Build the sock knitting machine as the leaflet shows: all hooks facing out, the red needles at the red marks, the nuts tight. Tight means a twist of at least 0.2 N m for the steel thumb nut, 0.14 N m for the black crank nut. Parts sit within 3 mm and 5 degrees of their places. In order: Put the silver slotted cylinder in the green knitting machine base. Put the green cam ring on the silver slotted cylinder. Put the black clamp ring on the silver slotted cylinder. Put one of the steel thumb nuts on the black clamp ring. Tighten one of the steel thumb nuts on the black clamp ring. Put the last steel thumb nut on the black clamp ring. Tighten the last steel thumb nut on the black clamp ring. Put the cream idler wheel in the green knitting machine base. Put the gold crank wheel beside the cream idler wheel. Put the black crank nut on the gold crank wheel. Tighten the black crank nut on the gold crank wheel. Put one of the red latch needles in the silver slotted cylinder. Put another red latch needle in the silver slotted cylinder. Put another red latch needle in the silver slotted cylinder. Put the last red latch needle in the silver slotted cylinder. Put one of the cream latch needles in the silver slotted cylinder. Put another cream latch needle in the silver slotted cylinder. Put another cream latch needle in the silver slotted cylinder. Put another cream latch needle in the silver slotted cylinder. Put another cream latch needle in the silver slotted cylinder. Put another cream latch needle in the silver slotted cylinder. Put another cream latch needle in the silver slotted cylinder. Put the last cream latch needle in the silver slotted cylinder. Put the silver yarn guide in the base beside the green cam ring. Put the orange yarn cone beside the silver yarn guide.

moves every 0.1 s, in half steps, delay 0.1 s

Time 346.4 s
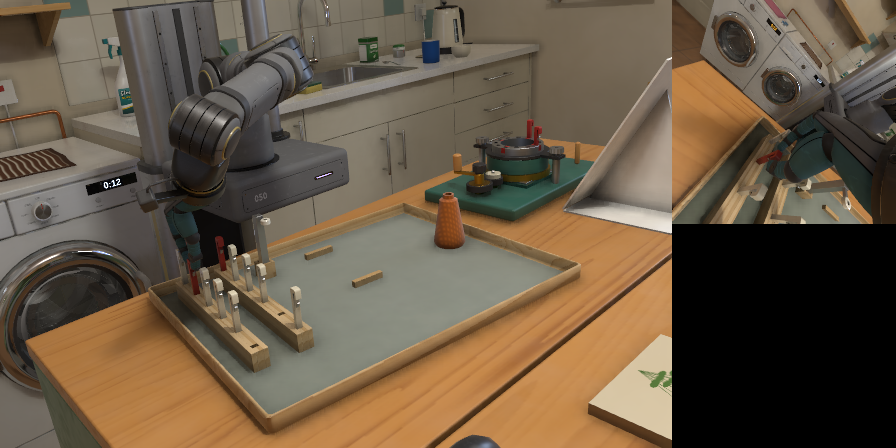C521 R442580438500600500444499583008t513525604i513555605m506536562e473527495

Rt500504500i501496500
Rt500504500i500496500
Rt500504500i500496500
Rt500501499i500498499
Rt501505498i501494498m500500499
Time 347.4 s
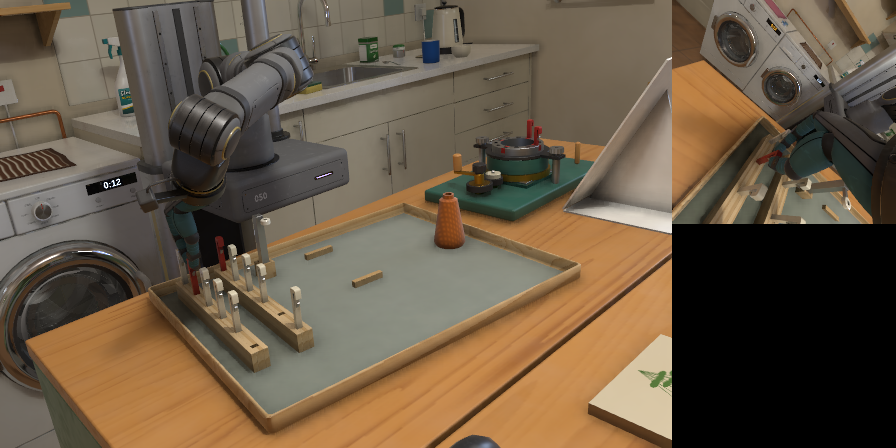C521 R442580438500600501444499583001t513529604i514549605m506536559e473527495

R500490500i501492497m500500497
R500470500t500507498i501493498
R502448500500498500500m500500497
R502432502500494500500t500506498i501494498
R512422505500482500500
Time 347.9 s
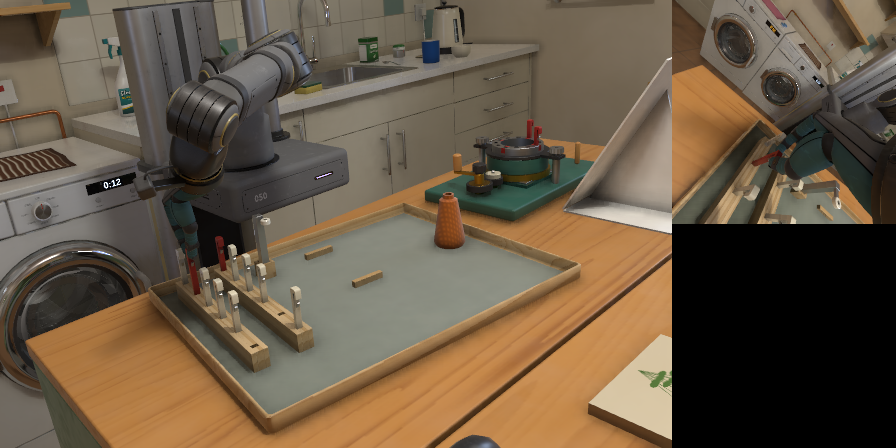C521 R442575438500600500444500583001t513529604i513549605m506537555e473526495

R531416510500464500500m500501499
R553416519500446500500e561454557
R578424526500432500500e579456580
R592436531500424500500
R602450532500420500500i501495498
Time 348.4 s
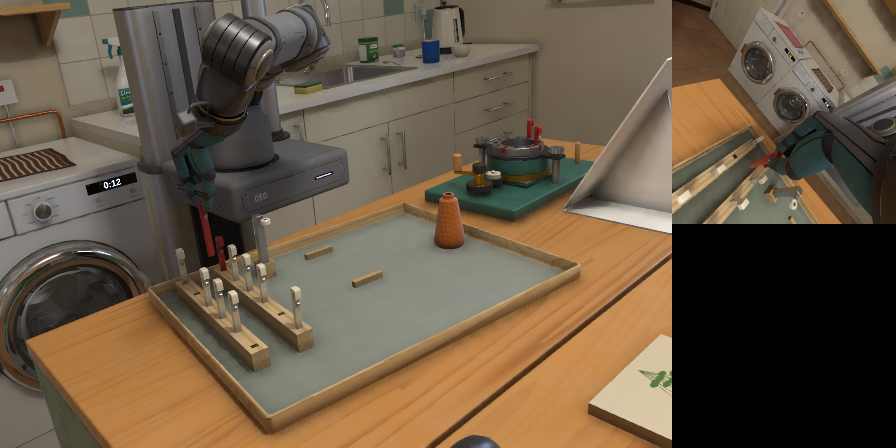C521 R450559441500600500422500563002t513529604i513549605m506538554e480517502

R602460534500418500500
R602468534502418500500t501506499
R598474535502418500500
R596480535502418500500
R592486535500418500500
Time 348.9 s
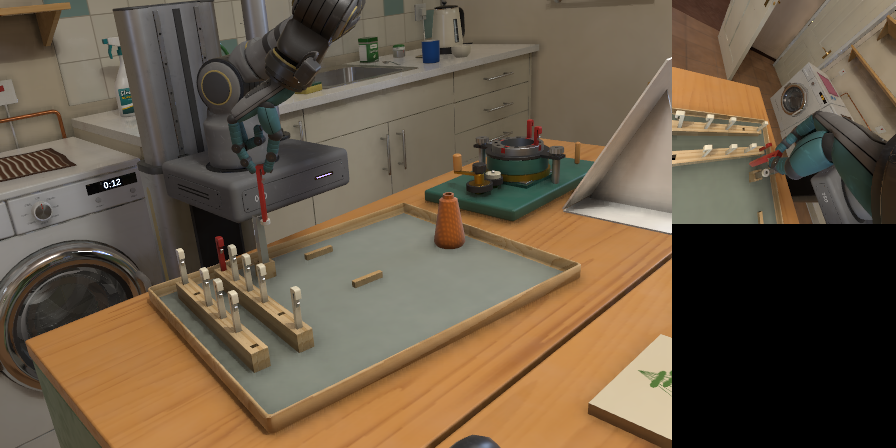C521 R470552447501600500401501513002t513529604i514550605m506538554e493509523

R590490537500418500500
R586494537500418500500e506470602
R582498537500418500500e497470596
R580500538500418500500e489468591
R578500540500418498500e479462585
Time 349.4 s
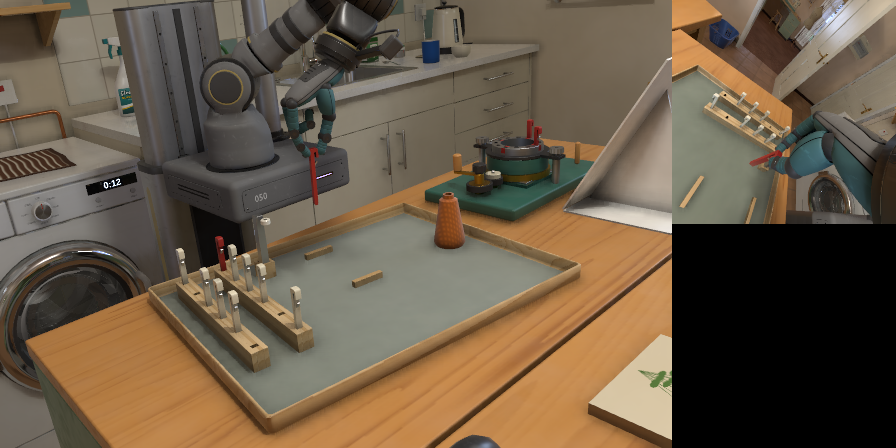C521 R487550454500600500409500459002t513529604i514550605m506538554e496503542

R578500540500418498500
R576502542500418498500
R577502544500418498500
R575504546500418498500
R573502548500418498500
